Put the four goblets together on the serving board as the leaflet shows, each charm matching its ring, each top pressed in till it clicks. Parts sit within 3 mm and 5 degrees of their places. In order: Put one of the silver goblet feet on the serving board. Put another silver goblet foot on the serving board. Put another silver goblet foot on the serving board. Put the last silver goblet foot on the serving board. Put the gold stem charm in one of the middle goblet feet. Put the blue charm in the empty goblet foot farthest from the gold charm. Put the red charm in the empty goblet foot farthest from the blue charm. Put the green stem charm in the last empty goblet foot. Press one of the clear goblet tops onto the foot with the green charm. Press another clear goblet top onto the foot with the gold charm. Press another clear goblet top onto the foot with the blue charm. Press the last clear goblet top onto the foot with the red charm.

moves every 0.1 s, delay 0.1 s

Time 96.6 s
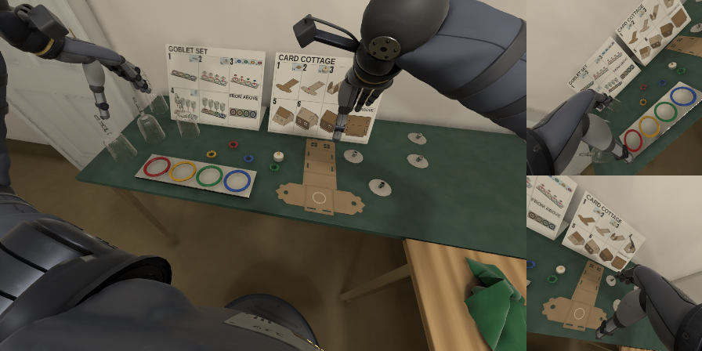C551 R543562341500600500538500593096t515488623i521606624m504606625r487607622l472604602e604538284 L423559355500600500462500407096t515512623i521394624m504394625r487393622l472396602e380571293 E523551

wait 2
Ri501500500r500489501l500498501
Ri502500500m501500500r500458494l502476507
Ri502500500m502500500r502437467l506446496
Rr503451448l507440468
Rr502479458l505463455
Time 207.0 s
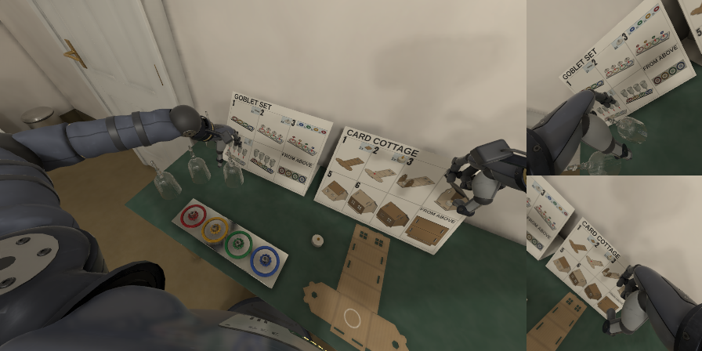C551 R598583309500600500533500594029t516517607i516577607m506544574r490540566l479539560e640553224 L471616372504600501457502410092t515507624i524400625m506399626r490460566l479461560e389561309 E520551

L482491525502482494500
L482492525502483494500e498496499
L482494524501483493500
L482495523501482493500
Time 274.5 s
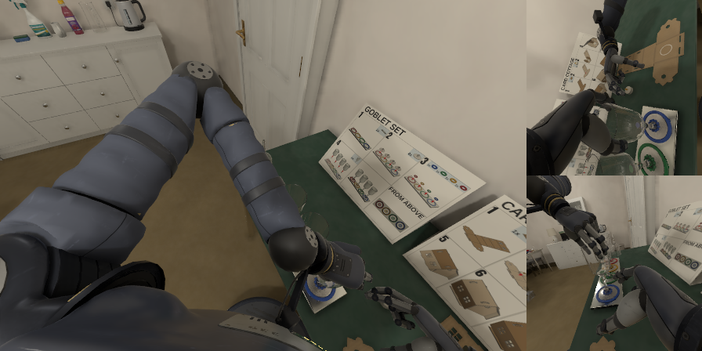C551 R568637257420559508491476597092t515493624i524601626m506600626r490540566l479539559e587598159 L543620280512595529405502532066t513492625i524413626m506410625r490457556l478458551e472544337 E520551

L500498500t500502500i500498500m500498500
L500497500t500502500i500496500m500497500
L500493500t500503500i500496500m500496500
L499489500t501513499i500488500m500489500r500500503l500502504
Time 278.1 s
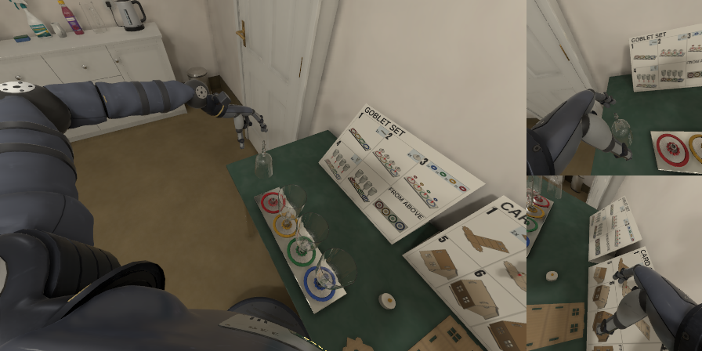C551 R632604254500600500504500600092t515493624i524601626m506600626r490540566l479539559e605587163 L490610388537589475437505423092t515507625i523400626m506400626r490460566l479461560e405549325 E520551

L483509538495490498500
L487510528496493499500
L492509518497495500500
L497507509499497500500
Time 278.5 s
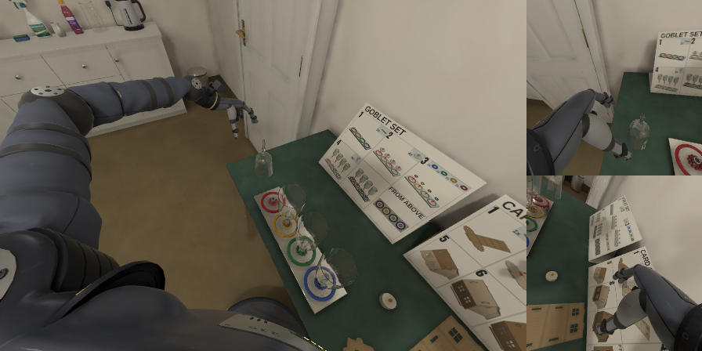C551 R632603254500600500504500600092t515493624i524601626m506600626r490540566l479539559e606587163 L484613400542587473446501416092t515507625i523400626m506400626r490460566l479461560e409551328 E520551

L500505504
L501502502500499500500
hold
hold
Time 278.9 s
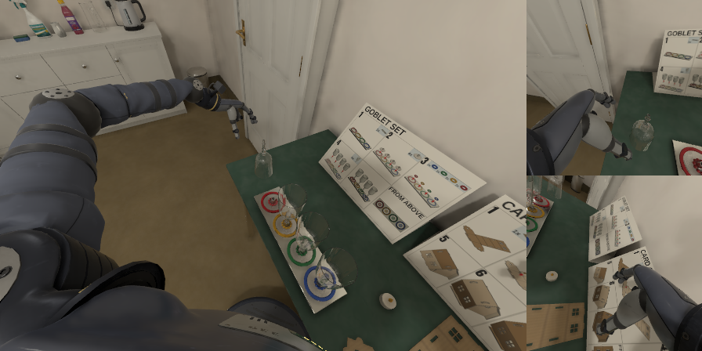C551 R632603254500600500504500600092t515493624i524601626m506600626r490540566l479539559e606587163 L484614402543586473448500415092t515507625i523400626m506400626r490460566l479461560e411553329 E520551

hold
R500500500 L505512496
L511526492
L517537489
L520541487e511516504
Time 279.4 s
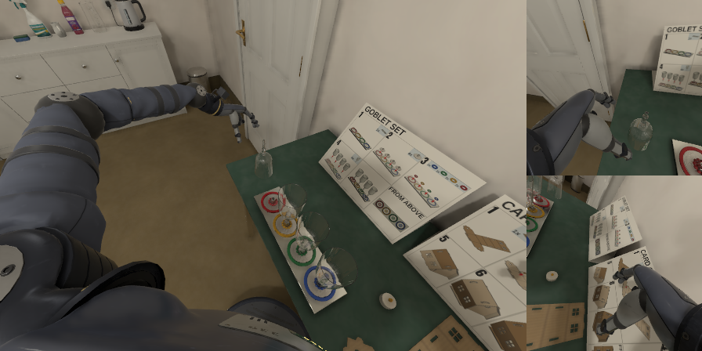C551 R632603254500600500504500600092t515493624i524601626m506600626r490540566l479539559e606587164 L487620401543587473447500415092t515507625i523400626m506400626r490460566l479461560e412555330 E520551

L520542486e512517503
L518539487e512519503
L514529490e510516502
L509518495e508510501
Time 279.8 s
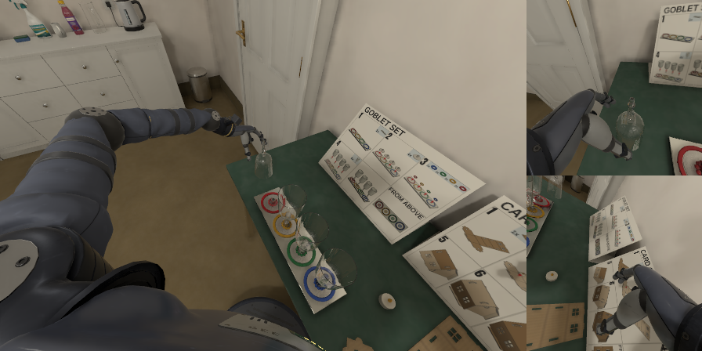C551 R632604254500600500504500600092t515493624i524601626m506600626r490540566l479539559e606587163 L495638395543586473447500415092t515507625i523400626m506400626r490460566l479461560e417564331 E520551

L504508499e504504501
hold
hold
hold
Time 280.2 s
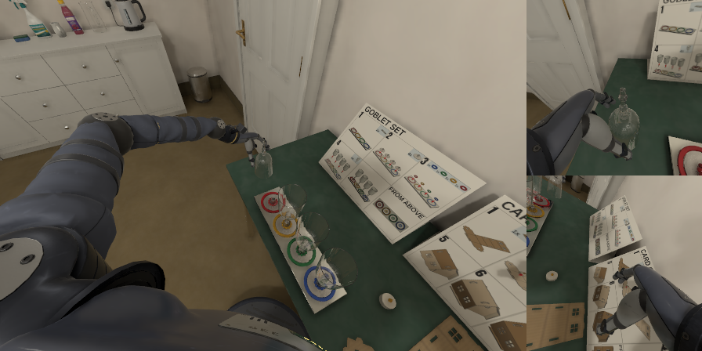C551 R632603254499600500504500600092t515493624i524601626m506600626r490540566l479539559e606587163 L498643394543586473448500415092t515507625i523400626m506400626r490460566l479461560e419566331 E520551

L505508497t500498500i500502500m500502500
L510516495t500494501i500503500m500503500
L509516495t500498500
L505511497t500492500i500509500m500510500
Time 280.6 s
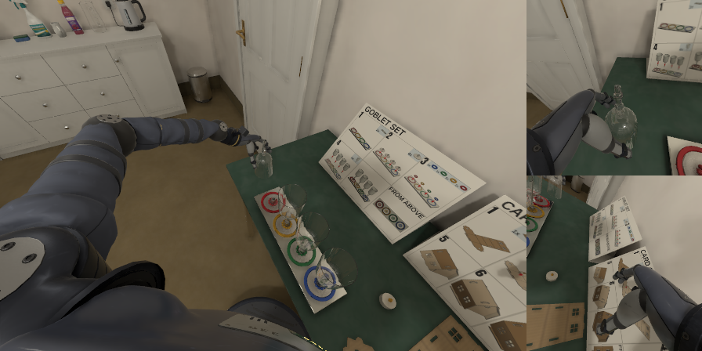C551 R632603254500600500504500600092t515493624i524601626m506600626r490540566l479539559e606587163 L500646393543586473447500415087t515504625i523402626m506401625r490460566l479461560e421568332 E520551

L502506498t500491499i500511500m500512500
Lt500491500i500511500m500512500
Lt500491500i500510500m500510500
Lt500495500i500504500m501500500
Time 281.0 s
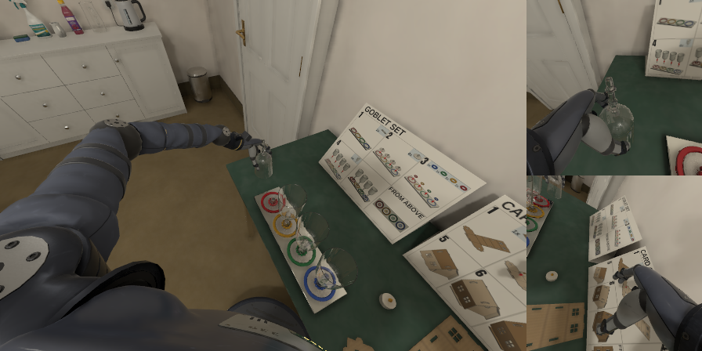C551 R632603254500600500504500600092t515493624i524601626m506600626r490540566l479539559e606587163 L501649392543586474448500415066t515495625i523414626m506413626r490460566l479461560e422570332 E520551

Lt500494500m500503499
Lt501478498i499508499m500510497r500500498l500500498
R499499501t500496499i500504499m500505500 L500499500t502465494i499517498m499518496r500500497
R495496506500500503500t500494499i500505499m500506500 L500494500t503461493i499519498m500520496r500500497l501500497
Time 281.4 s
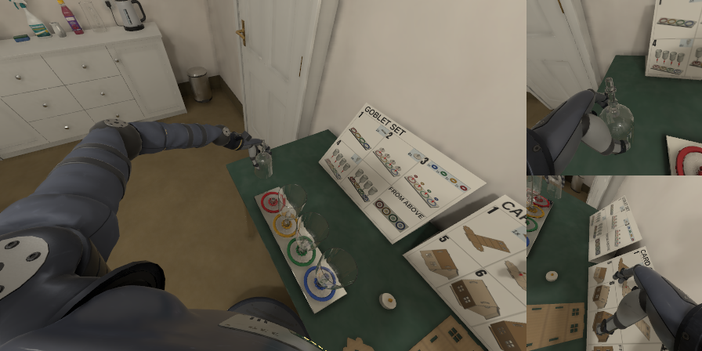C551 R632603254499600500504500600092t515493624i524601626m506600626r490540566l479539559e606587163 L501649392543587474448500415062t515493625i524416625m506415625r490460565l479461558e422570332 E520551

R489492513501501507500 L500488500500500499500t503460491i498521497m500522495r500500497
R484492520502502511500 L502483498500502496500i498521497r500500497l501499498
R479495526502502515500 L504479494499503491500r500500497l500500498
R477497529503502517500e516492512 L506476490499503486500i498520497r500500497l500500498
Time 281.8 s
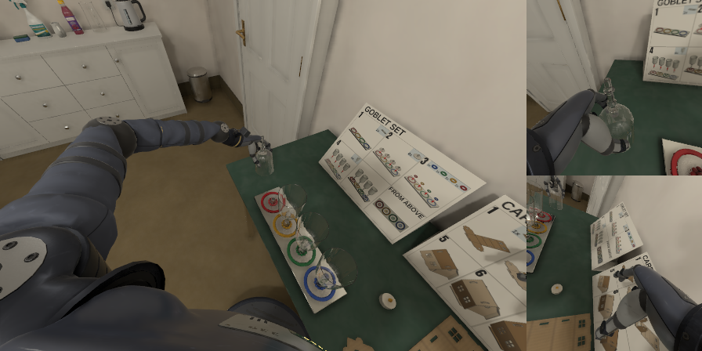C551 R626600261487599502506499600096t515488623i524606624m506606626r490540566l479539559e610586166 L502643391546585473446502416060t515492625i524417625m506416625r490460561l479460556e420569331 E520551

R477498529503502518500e514492512 L508474486499504483500t502463492i498519497m500520495l500500498e483521485
R478500528503502519500e513495512 L508476484499505483500t502466493i498518497m500519496r500499497l500499498e485528483
R479501527504503519500e512498512 L507479484498505482500t501468495i499516498m500518497l500499498e489530483
R480501526504503518500e510499511 L508480484498505482500t501470495i499515498m500516497e494530484
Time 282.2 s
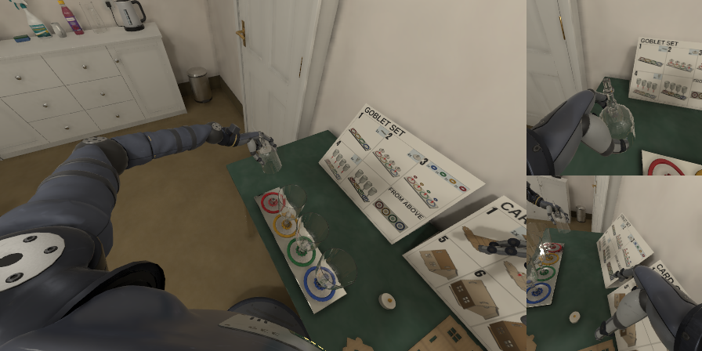C551 R615600274460592506509497600096t515488623i524606624m506606626r490540566l479539559e617583172 L506633385563571468443515419061t515493624i524418625m506416625r490459558l479460553e413577325 E520551

R480501526504503518500 L508480485498505482500t501471496i499513499m500515497r500499499l500499499e498528484
R480501525504503519500 L508481484499505482500t502473497l500499499e502527485
R480502525504502519500 L508483484499505482500i498512499m499514498r500499499e504528485
R480503525503502519500 L509483484498505482500t502474497r499499499e508528486
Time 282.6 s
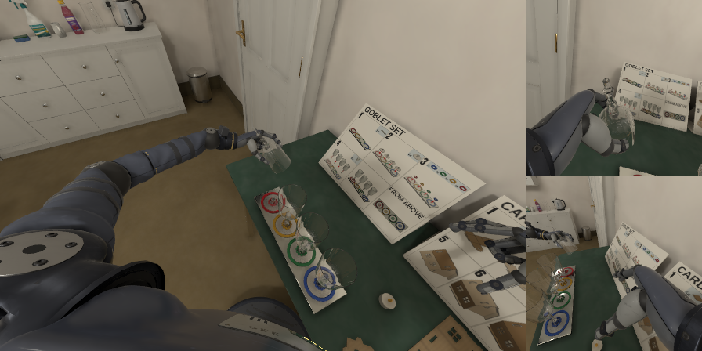C551 R605600285436576512514496599096t515488623i524606624m506606626r490540566l479539559e621582177 L510623378577552462443529423061t515493624i524418625m507416625r490458557l478459551e412589318 E520551

R479503525503503518500 L510482484498505482500t502470496i498513498m499515497r499498499e511527486
R479503525504503518500 L510482485498504482500t502466494i499515498m500517496e514526486
R478503525504503519500 L511483485498504482500t502464494i499517498m500518496e518527487
R478503527504503519500 L511483483498505481500e521528486
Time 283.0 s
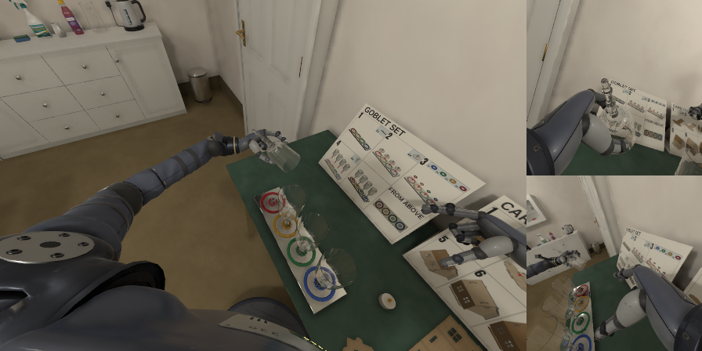C551 R595601296418555517518497598096t515488623i524605624m506606626r490540566l479539559e625583184 L515615371585529456447542426061t515493624i524418625m506417625r490457556l478458551e416601312 E520551

R478503528504503518500 L512483482498505482500i498516498e524528484
R477504529504503518500e489535523 L512483482499505482500t502465494e527527483
R473504531503503519500e483540526 L512481481499505482500e530525483
R470505534503503519500e480541530 L511482482499504484500e529521484
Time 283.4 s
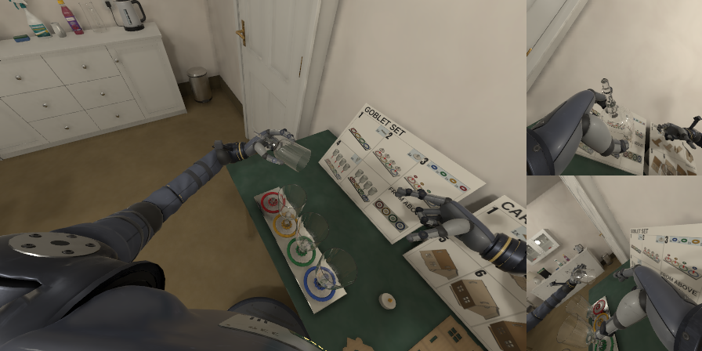C551 R584601309407529522523498597096t515488623i524605624m506606626r490540566l479539559e623593193 L520606363586504449456555429061t515493624i524418625m506417625r490457556l478458551e426612305 E520551

R468506537503503517500e478538533 L509484484499504486500e526517486
R465505540502502510500e484528538 L507488488499503490500e523513488
R463503542e491517542 L506490492499502493500t502466494i499515498m500517496e519509490
R464502543501501500500e494510545 L504493494499502496500e513506493
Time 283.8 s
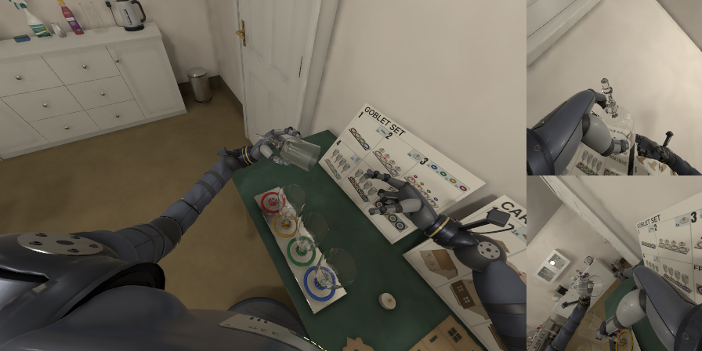C551 R567603328404509525525501597096t515488623i524605624m506606626r490540566l479539559e614610213 L524598356583487445463562430061t515493624i524418625m506417625r490457556l478458551e439621298 E520551

R465501542 L502497497500501498500e509504496
R467501538 L501499499500500499500t501467495
R471501532
R478501524
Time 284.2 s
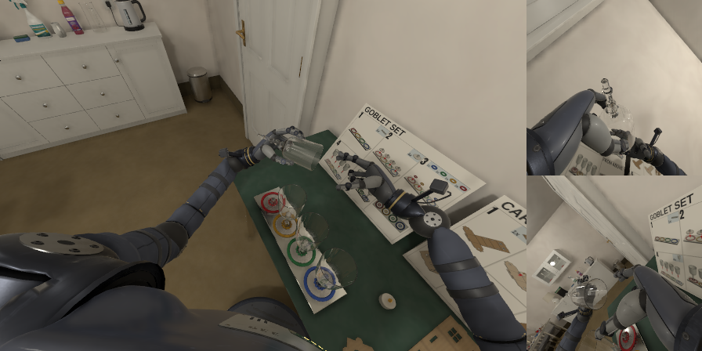C551 R554603342404509525525500597096t515488623i524605624m506606626r490540566l479539559e611613227 L524597356582485445464562430061t515493624i524418625m506417625r490457556l478458551e442622297 E520551

R484501517 L500500499t501468495m500516496
R491501510
R496500505
hold
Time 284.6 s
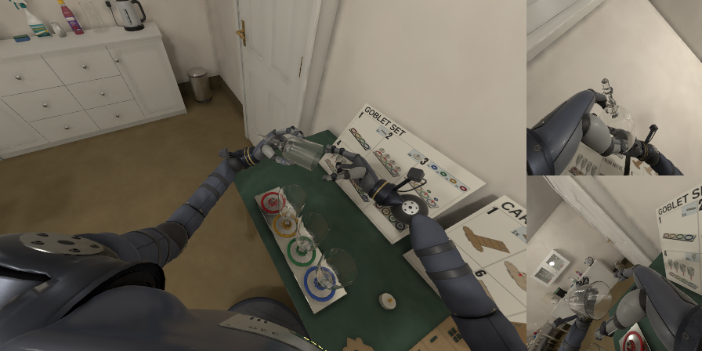C551 R549604349404509526526500597096t515488623i524605624m506606626r490540566l479539559e608614236 L524597356582485445464562430061t515493624i524418625m506417625r490457556l478458551e442622297 E520551

hold
Lt502469495i498514498m500516497
hold
R499500500
R491498500499501500500
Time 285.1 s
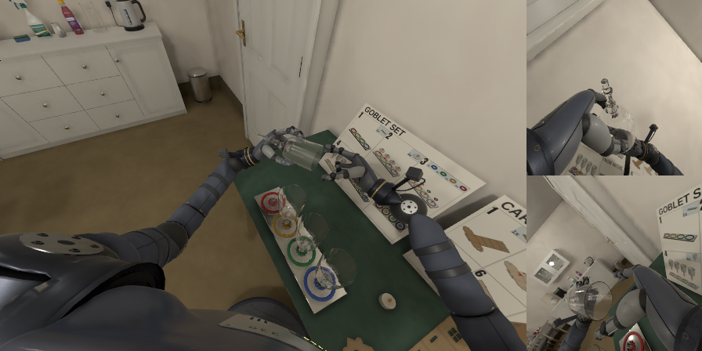C551 R548604349404509526526500597096t515488623i524605624m506606626r490540566l479539559e608614237 L524597356582485445464562430061t515493624i523418625m506417625r490457556l478458551e442622297 E520551

R482494501499503500500
R479492503500503500500
R480493504500502501500t500506502i500496501m500496500
R485495504i500495501
